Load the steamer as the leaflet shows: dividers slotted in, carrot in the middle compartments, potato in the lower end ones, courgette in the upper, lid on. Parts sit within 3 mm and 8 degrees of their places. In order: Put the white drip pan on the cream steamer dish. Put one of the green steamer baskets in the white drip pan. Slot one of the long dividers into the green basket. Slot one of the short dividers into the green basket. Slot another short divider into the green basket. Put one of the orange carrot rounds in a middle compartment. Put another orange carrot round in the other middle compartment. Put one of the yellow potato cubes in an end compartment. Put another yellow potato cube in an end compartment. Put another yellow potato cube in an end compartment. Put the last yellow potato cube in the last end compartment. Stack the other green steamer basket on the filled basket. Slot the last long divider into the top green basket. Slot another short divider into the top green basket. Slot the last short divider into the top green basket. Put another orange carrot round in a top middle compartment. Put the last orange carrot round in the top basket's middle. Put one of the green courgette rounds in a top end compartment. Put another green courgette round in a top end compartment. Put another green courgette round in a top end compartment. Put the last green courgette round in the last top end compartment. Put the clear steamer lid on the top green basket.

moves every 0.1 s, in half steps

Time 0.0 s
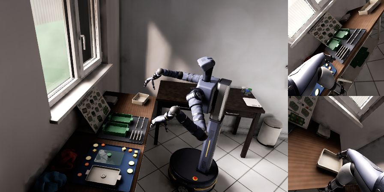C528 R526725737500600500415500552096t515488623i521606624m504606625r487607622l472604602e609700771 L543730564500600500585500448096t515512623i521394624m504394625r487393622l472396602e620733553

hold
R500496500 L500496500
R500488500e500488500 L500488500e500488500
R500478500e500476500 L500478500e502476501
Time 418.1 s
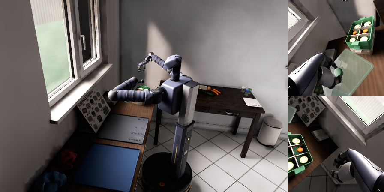C528 R503710813500600500401500484014t515532625i521561625m504561626r488562622l472563609e584687772 L479731703500600500549500413014t517472624i515433625m507455563r490457556l478458551e450687611

L542488596500476500500t501475491i505525491e514488635
L541492598500476500500t500477492i504524492e527484629
L543496599500478500500t500479493i504522493e537488624
L544498597502480501500e544494614
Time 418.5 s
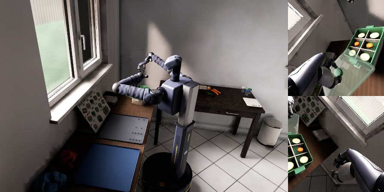C528 R504710813500600500401500484014t515532625i521561625m504561626r488562622l472563609e584687772 L488729725501600499564499423014t515472624i515433625m507455563r490457556l478458551e455684640

L544496597502482501500t501480494i503521493
L542500594499482502500t502481495i503520494
L542498594502480501500t502482495
L542502594502482501500i503519495
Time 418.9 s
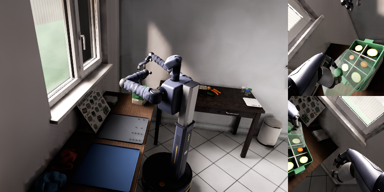C528 R503710813500600500401500484014t515532625i521561625m504561626r488562622l472563609e584687772 L496729744500600499573499432014t515473624i515433625m507455563r490457556l478458551e469684663

L541504592502482501500t502482495i502518495e580496582
L532508574502486501500t502483495i501517495
L520510547502492501500t502485496i502516495
L510512522502496501500t502487496i502514496
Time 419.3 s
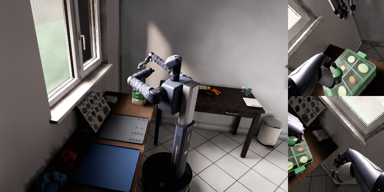C528 R504710813500600500401500484014t515532625i521561625m504561626r488562622l472563609e584687772 L505731762500600499581499441014t515473624i515433626m507455563r490457556l478458551e484684677

L502506507t501488497i502513497
L497500501i502512497
L497498501500500500500t501484496i502515496
Li502516495
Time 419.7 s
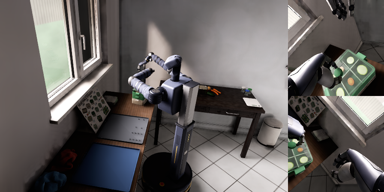C528 R503710813500600500401500484014t515532625i521561625m504561626r488562622l472563609e584687772 L505732764500600500581500442015t516473624i516433626m507455563r490457556l478458551e485685678

hold
hold
hold
hold
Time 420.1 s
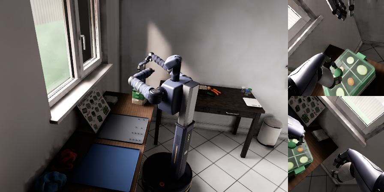C528 R503710813500600500401500484014t515532625i521561625m504561626r488562622l472563609e584687772 L505732764500600500581500442014t515474624i515434625m507455563r490457556l478458551e485685678

L500506500501496503500
L499514502501494504500
L501518503501496504500
L502516501
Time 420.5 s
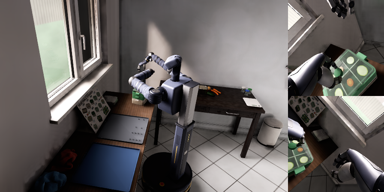C528 R504710813500600500401500484014t515532625i521561625m504561626r488562622l472563609e584687772 L505734764498600500583502444014t515474624i515434625m507455563r490457556l478458551e486686679

L501512498499498502500
L501510498
L502506501
L502504501
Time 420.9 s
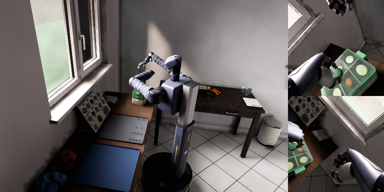C528 R503710813500600500401500484014t515532625i521561625m504561626r488562622l472563609e584687772 L505737764497600500583502445014t515474624i515434625m507455563r490457556l478458551e487687680

L500502500
hold
hold
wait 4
L497502497
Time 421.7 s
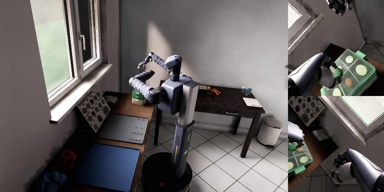C528 R504710813500600500401500484014t515532625i521561625m504561626r488562622l472563609e584687772 L505737764497600500583502445014t515473624i515434625m507455563r490457556l478458551e487687680

L495502496t501483495
L495500496
L495500496
L494500498t502482495i503517495
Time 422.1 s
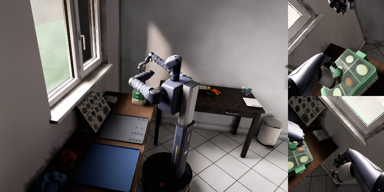C528 R504710813500600500401500484014t515532625i521561625m504561626r488562622l472563609e584687772 L504737764497600500583502445014t515473624i515434625m507455563r490457556l478458551e486688679

L496502499
L498502499t501481495
L500502500
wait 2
L501502504
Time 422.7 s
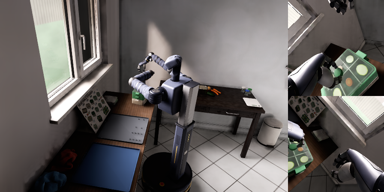C528 R504710813500600500401500484014t515532625i521561625m504561626r488562622l472563609e584687772 L504737764497600500584502445014t516473624i516434625m507455563r490457556l478458551e486688679

L502502507
L503502505
hold
L501500503
Lt502482495
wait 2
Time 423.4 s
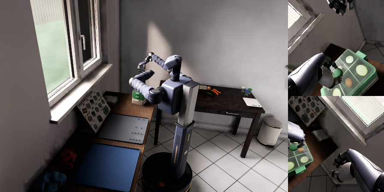C528 R503710813500600500401500484014t515532625i521561625m504561626r488562622l472563609e584687772 L504737765497600500584502445014t515473624i516433625m507455563r490457556l478458551e487688680

L502500501
hold
L504500499
hold
hold
L500500500
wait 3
L499498497
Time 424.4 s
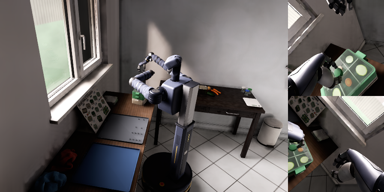C528 R503710813500600500401500484014t515532625i521561625m504561626r488562622l472563609e584687772 L505737765497600500583502445014t515473624i516433625m507455563r490457556l478458551e487688680

L499498496
L497498495
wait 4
L501500498
hold
